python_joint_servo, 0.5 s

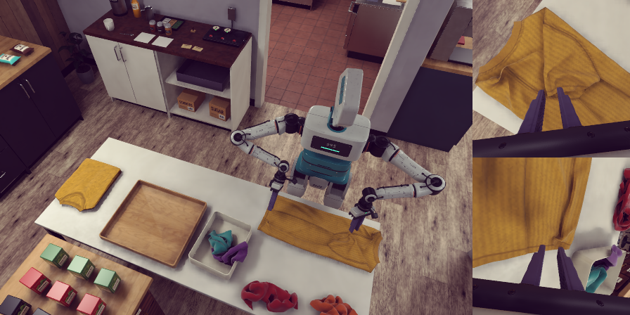R joints 78 58 -115 140 20 -78 12, 401 -223 74, 59 -4 -81, 80 -6 59, 26. L joints 85 65 -106 134 60 -73 119, 372 246 82, 24 0 -97, 68 -71 17, 26. Torso joints 400. Base. Camera 1392 -44 1721, -59 -23 -77, -36 93 -1
right.servo_j([1.353, 1.019, -2.004, 2.446, 0.354, -1.364, 0.206])
right.gripper.move(0.026)
left.servo_j([1.487, 1.140, -1.853, 2.340, 1.047, -1.267, 2.079])
left.gripper.move(0.026)
torso.move(0.400)
base.move(0.000, 0.000, 0.000)

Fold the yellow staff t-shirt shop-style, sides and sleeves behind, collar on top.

right.servo_j([1.352, 1.018, -2.005, 2.444, 0.352, -1.363, 0.207])
left.servo_j([1.522, 1.345, -1.827, 2.242, 1.299, -1.299, 1.714])
